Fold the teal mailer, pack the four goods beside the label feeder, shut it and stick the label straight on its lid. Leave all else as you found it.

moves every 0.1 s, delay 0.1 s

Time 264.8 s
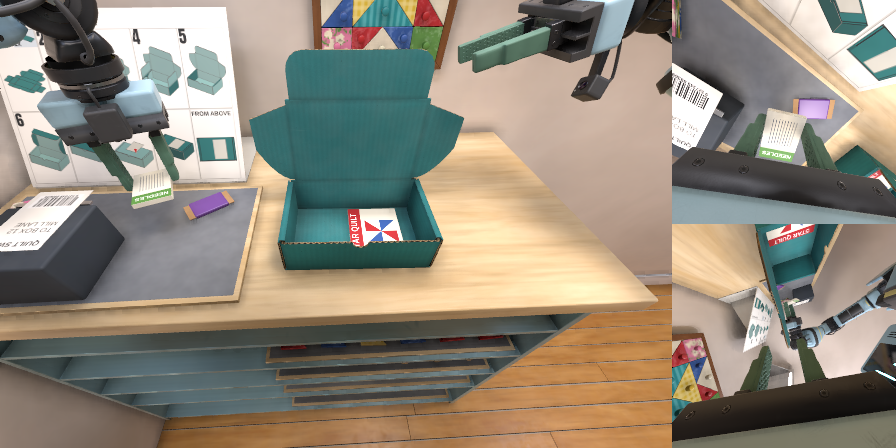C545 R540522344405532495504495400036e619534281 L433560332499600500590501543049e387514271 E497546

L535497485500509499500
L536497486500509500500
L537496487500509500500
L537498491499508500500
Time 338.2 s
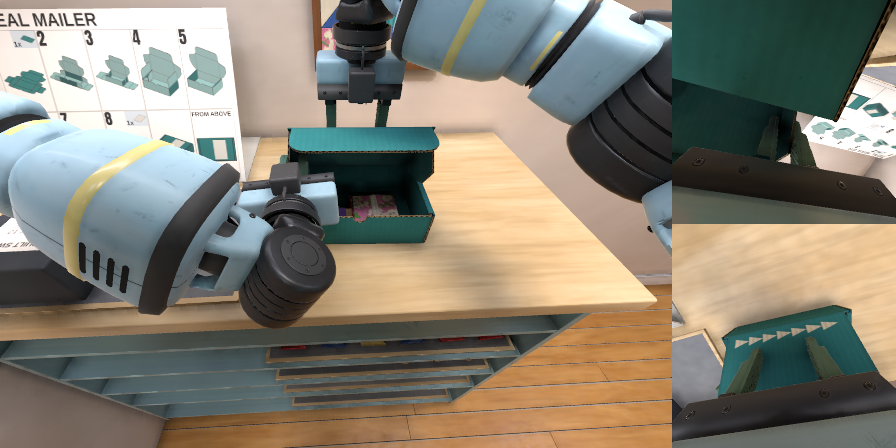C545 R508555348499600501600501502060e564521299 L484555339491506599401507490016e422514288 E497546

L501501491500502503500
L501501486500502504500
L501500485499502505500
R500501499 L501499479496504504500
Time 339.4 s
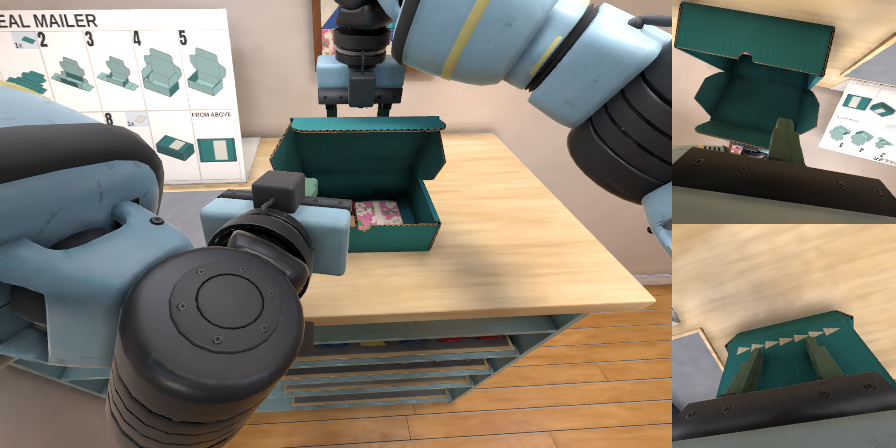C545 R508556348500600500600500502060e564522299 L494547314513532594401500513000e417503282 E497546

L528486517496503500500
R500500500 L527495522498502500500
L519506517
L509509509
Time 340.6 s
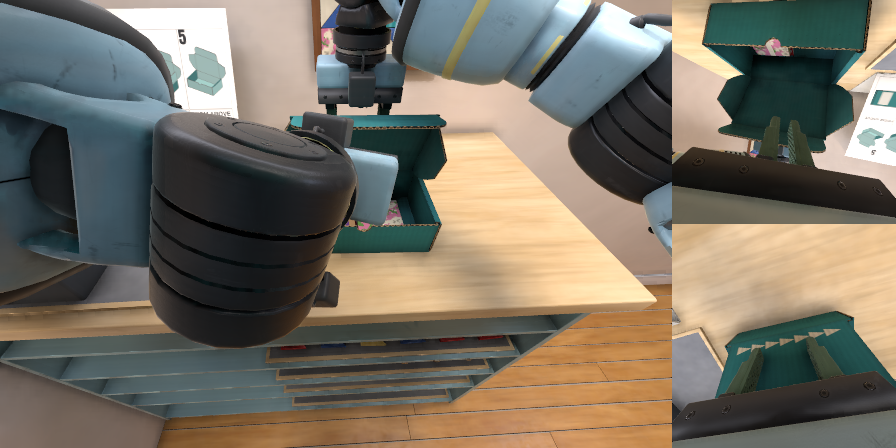C545 R508556347500600500600500502060e565522299 L502541318521543588404493527020e418504283 E497546

L469498500494510510500
L462503515494510510500
L457507523493510510500
L460507521494510510500e459512476
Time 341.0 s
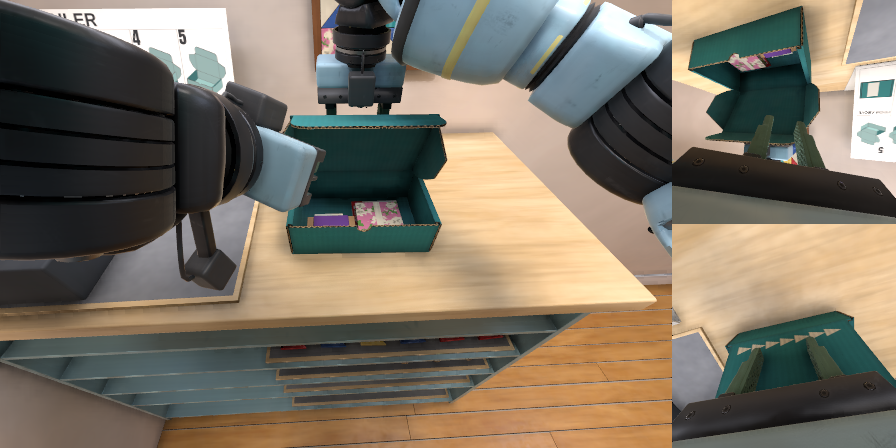C545 R508556347500600500600500502060e564522299 L488541320526554580411482541030e399508276 E497546

L475504512497506506500
L492501503499502502500
hold
hold
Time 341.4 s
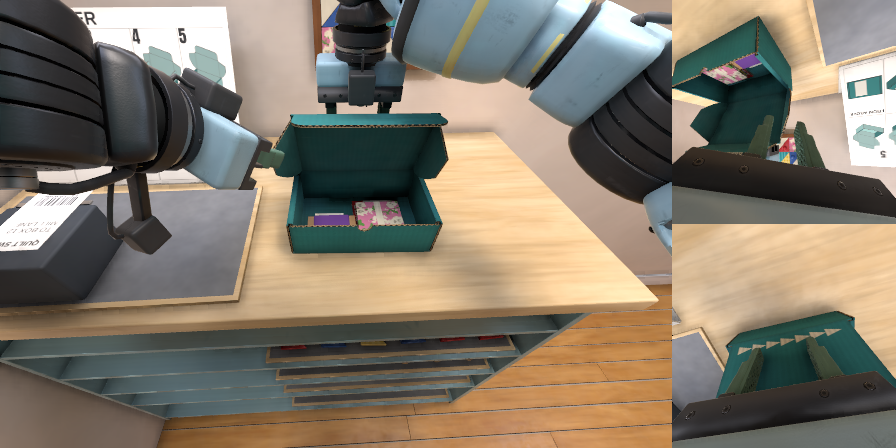C545 R508556347500600500600500502060e564522299 L479542324528560575416478549030e387511269 E497546

L502505507
L504509513
L506511515
L506511514
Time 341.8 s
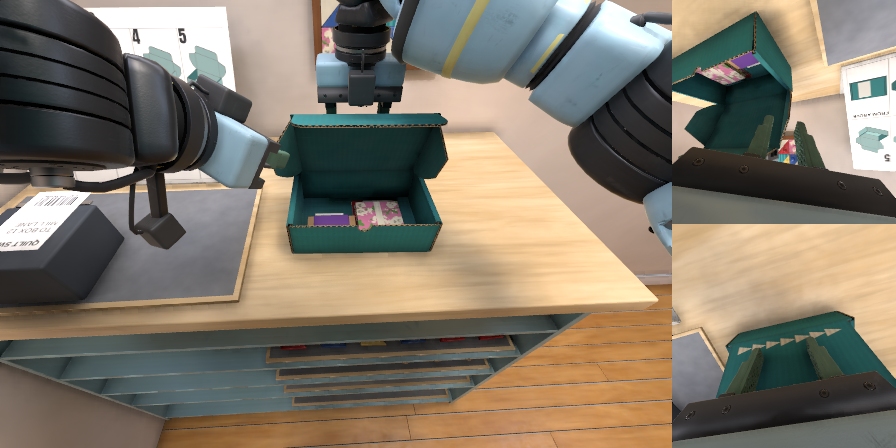C545 R508556347500600500600500502060e564522299 L480545327528560575416478549030e389512271 E497546

L505511514
L505511513
L503507508
hold
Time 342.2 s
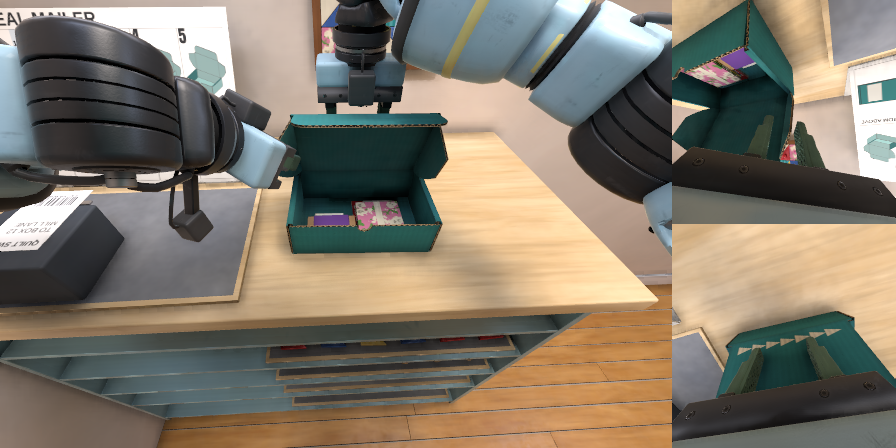C545 R508556347500600500600500502060e564521299 L482550333528560575416478549030e391515274 E497546

hold
hold
L498500501500500500484
L497500501500500500470
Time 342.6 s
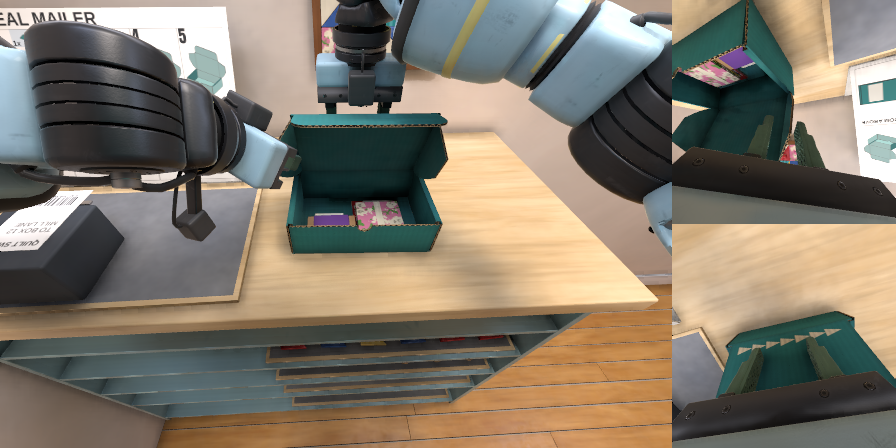C545 R508556347500600500600500502060e564522299 L482550333528560575416478549030e392516275 E497546

Le498496498
L499499500
hold
hold
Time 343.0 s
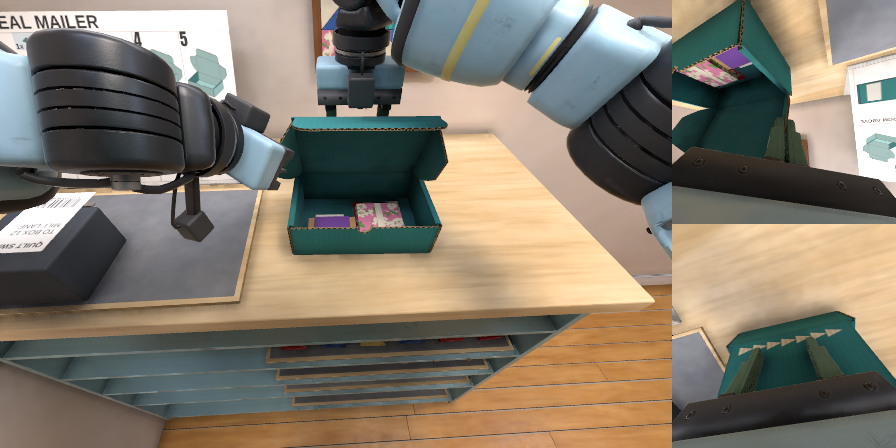C545 R508557348500600500600500502060e564522299 L481550334528560575416478549002e391516274 E497546

hold
L500500500
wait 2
R512499502500499503500
R523498504500499505500
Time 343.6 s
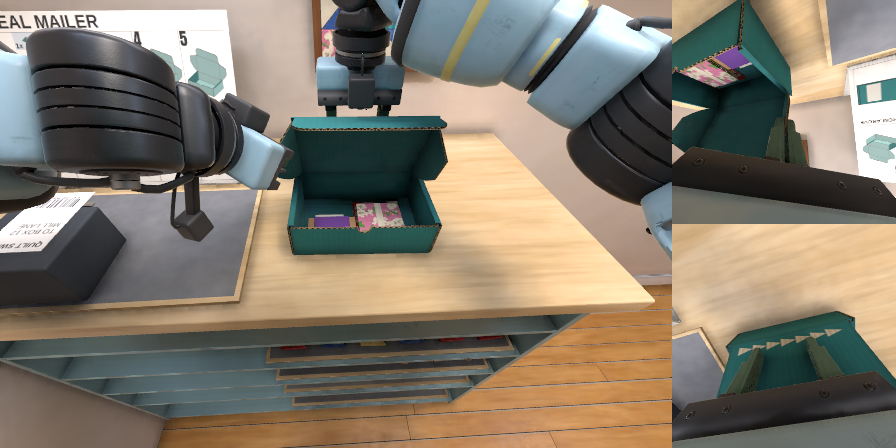C545 R508557347500600500600500502060e565522299 L481550334528560575416478549002e391516274 E497546

R529498506499500506500
R528498505499500506500
R531498503500500507500
R535498500500500508500
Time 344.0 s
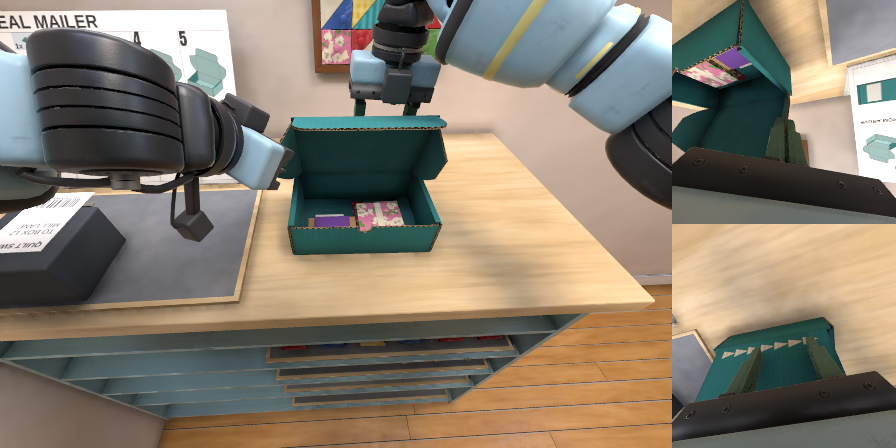C545 R519556350492600499600508503060e576524299 L481550334528560575416478549002e391516274 E497546

R539499498500500509500
R539499497500500509500
R539499497499500508500e538507487
R537499495499500509500
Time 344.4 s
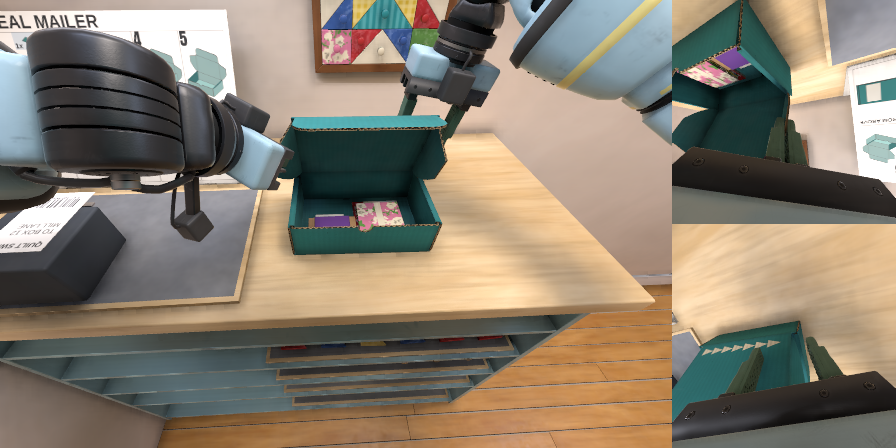C545 R535555349479598500598521503060e594529295 L481550334528560575416478549002e391516274 E497546

R532500481500500513500
R523501467500500515500
R508502467499500510500 L501500500500500500500
R494501477 L500500500
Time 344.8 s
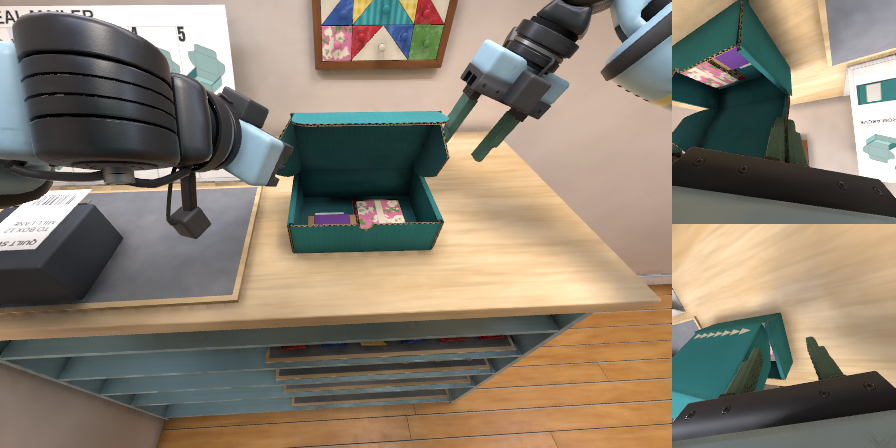C545 R549554341462593500593538503060e613533285 L481549333528560575416478549002e391515274 E497546

R491500489
hold
hold
hold
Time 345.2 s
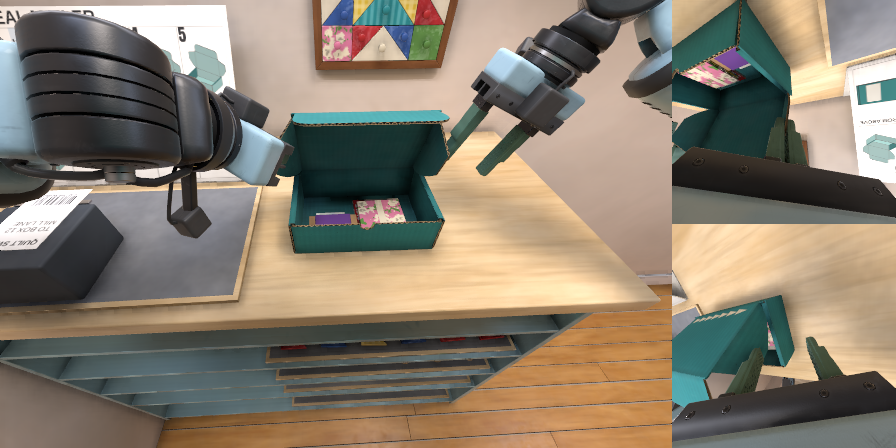C545 R547554335460591499591540503060e617535283 L482549333528560575416478549002e391515274 E497546

R497500501500499500500
R495499502500498501500
R496499502 L500500500500498499500
R497499500 L501500500500495498500
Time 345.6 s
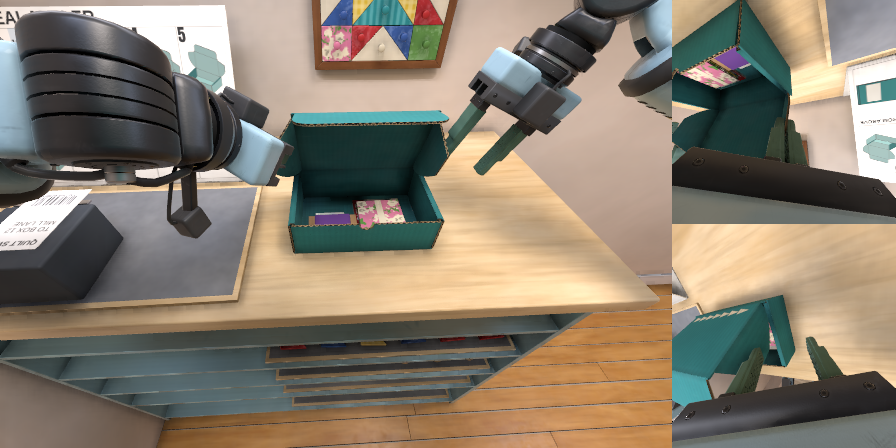C545 R546554335459591498591541504060e616535284 L481549333528560575416478549002e391515274 E497546

L503500499500493497500
R498500499 L504500499500491496500
R498500499 L504500499500489495500e513495507
L504500499500488494500
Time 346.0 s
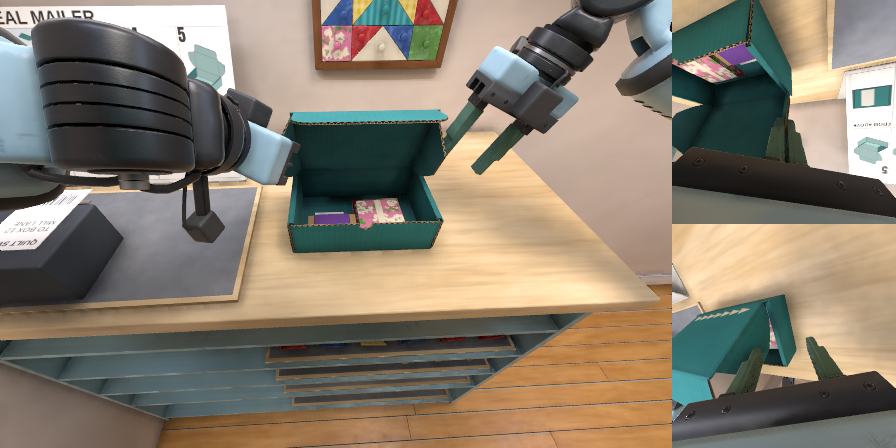C545 R545554335459591498591541504060e615535284 L482549333522559577410482540002e394515276 E497546

R499500499 L505500498500487494500
R499500499 L505501498500487495500
R498499499 L505500499501487495500
L504500499501487495500
